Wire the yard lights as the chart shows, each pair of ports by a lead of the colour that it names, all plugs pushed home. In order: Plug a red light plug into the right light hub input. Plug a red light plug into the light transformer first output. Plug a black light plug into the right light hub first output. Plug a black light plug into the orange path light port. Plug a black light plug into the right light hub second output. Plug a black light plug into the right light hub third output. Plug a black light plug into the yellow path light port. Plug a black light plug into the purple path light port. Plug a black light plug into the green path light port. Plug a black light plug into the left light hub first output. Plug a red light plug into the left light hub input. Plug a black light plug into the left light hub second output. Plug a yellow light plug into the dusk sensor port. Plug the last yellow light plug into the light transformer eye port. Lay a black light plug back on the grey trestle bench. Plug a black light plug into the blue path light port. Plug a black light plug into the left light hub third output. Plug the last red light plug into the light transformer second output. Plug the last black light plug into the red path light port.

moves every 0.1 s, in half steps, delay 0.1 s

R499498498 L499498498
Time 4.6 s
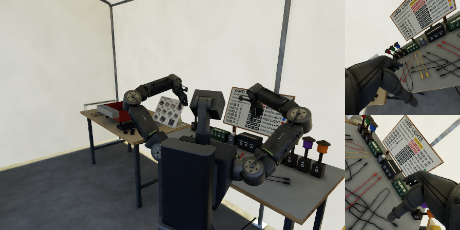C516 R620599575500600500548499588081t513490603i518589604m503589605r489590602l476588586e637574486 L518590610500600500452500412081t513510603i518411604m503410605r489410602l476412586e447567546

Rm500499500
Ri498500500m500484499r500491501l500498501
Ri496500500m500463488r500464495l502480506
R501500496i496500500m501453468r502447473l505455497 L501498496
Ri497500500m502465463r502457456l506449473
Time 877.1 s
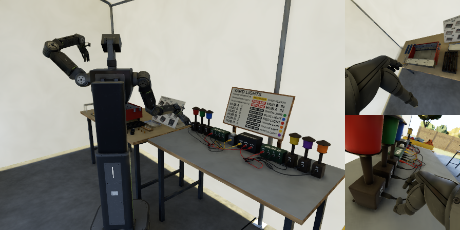C516 R539669749541589519552494415015t514520591i515559591m506537562r492533555l482533550e460619704 L316526762500600500504500400081t513510603i518411604m503410605r489410602l476412586e288503672

hold
hold
hold
Re480488523
R501498497e461476544
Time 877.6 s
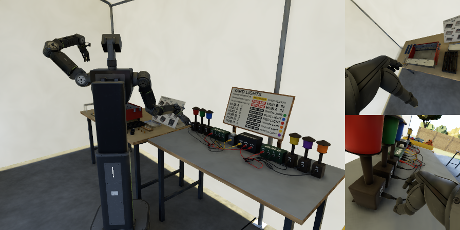C516 R539669749541589518552494415015t514520591i515559591m506537562r492533555l482533550e460619705 L316526762500600500504500400081t513510603i518411604m503410605r489410602l476412586e287503672

Re452464561
Re455456564
Re464448566
Re474442565
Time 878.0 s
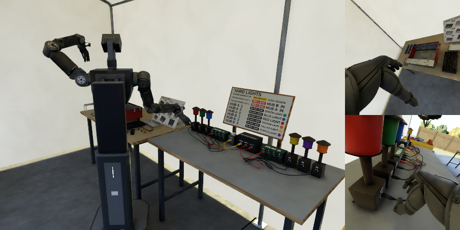C516 R540669749541589519552494415015t514520591i515559591m506537562r492534555l482533550e453614712 L316526762500600500504500400081t513510603i518411604m503410605r489410602l476412586e287503672

Re484438562
Re493436557
Re502436554
Re511436549
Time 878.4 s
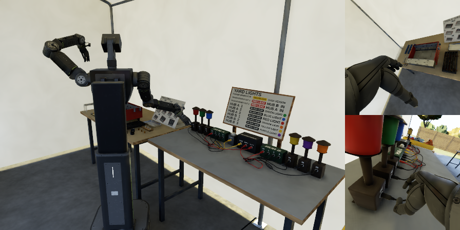C516 R540669749541589519552494415015t514520591i515559591m506537562r492534555l482533550e450604723 L316526762500600500504500400081t513510603i518411604m503410605r489410602l476412586e287503672

Re518436543
Re524438536
R495498497e520446529
R491492492502498499500e505458522
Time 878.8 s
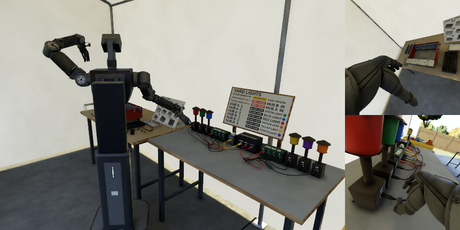C516 R539669749541589519552494415015t514520591i515559591m506537562r492534555l482533550e452593731 L316526762500600500504500400081t513510603i518411604m503410605r489410602l476412586e287503672

R484484484e487462519
R480474475504496501500e473456521
R472466465504494501500e466444525
R467460456504490501500e462434525
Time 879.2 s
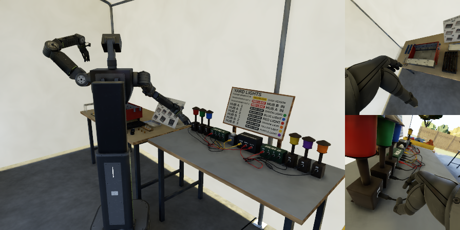C516 R537666747541589521554496416015t514520591i515559591m506537562r492534555l482533550e449582736 L316526762500600500504500400081t513510603i518411604m503410605r489410602l476412586e287503671

R458456448504488501500e459432521
R455454443504486501500e459430517
R455452439503484501500
R457454438501482502500
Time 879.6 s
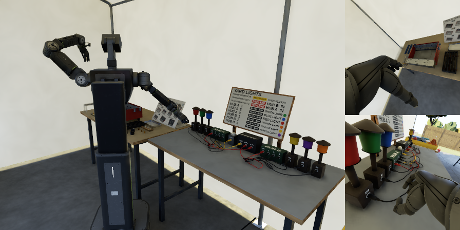C516 R530659739539588527559498419015t514520591i515559591m506537562r492534555l482533550e444573739 L316526762500600500504500400081t513510603i518411604m503410605r489410602l476412586e287503672

R462456432500480500500
R464460427500476500500e518426509
R467464429500476500500e540428508
R474468439500478500500e543442503 Le501498504
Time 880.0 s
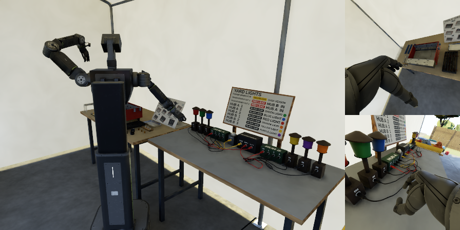C516 R523652728535588532569499428015t514520591i515559591m506537562r492534555l482533550e442560741 L316526762500600500504500400081t513510603i518411604m503410605r489410602l476412586e287503672

R481474454500480500500e523466501
R487482464501484502500e506488500
R488488475501490502500
hold
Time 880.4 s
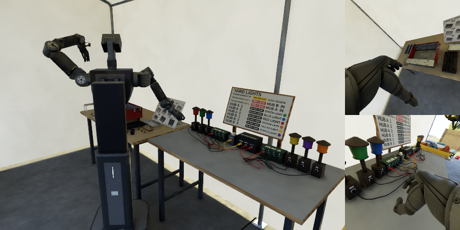C516 R519647719530588536578499437015t514520591i515559591m506537562r492534555l482533550e448552741 L316526762500600500504500400081t513510603i518411604m503410605r489410602l476412586e288503672

R498498494500498500500
R501500497
hold
hold
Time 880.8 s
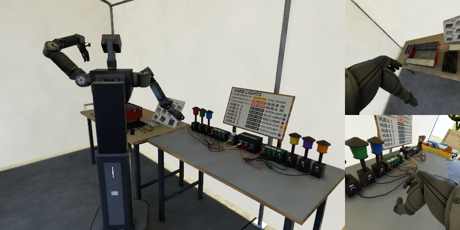C516 R518646718529588537579499439015t514520591i515559591m506537562r492534555l482533550e447552741 L316526762500600500504500400081t513510603i518411604m503410605r489410602l476412586e288503672

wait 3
Rt499495500i499505500
Rt497489501i498511500
Rt498485506i498515507
Rt500485511i499517513
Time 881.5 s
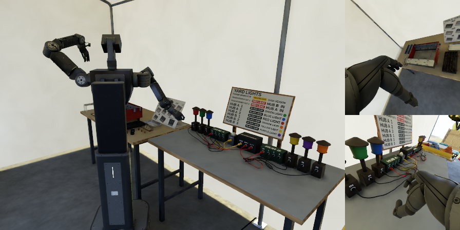C516 R518646718529588537579499439026t512512592i513566592m506537562r492534555l482533550e447552741 L316526762500600500504500400081t513510603i518411604m503410605r489410602l476412586e288503672

Rt501485512i500516512
Rt503485506i501511505
Rt500491502i501506500
Rt499494499
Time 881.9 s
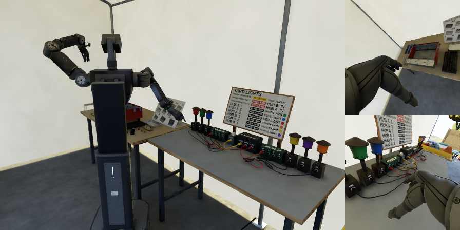C516 R518646718529588537579499439056t514493604i513586605m506537562r492534555l482533550e447552741 L316526762500600500504500400081t513510603i518411604m503410605r489410602l476412586e288503672

Ri500503499
hold
hold
hold
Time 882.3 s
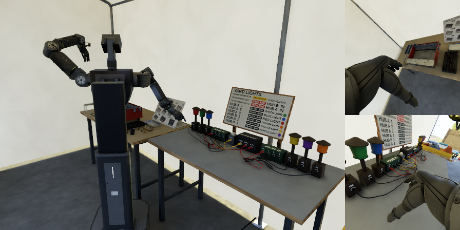C516 R518646718529588537579499439061t512489603i513589604m506537562r492534555l482533550e447552741 L316526762500600500504500400081t513510603i518411604m503410605r489410602l476412586e288503672

hold
hold
hold
R501500497
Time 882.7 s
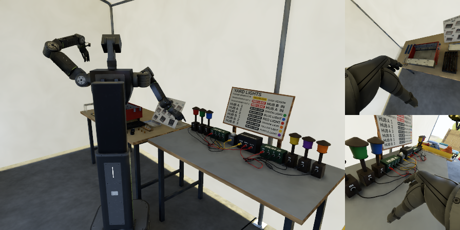C516 R518646718529588537579499439061t512489603i513589604m506537562r492534555l482533550e447552741 L316526762500600500504500400081t513510603i518411604m503410605r489410602l476412586e288503672

hold
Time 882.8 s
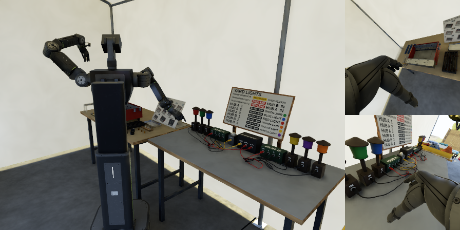C516 R518646718529588537579499439061t512489603i513589604m506537562r492534555l482533550e447552741 L316526762500600500504500400081t513510603i518411604m503410605r489410602l476412586e288503672

hold
hold
hold
hold
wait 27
done
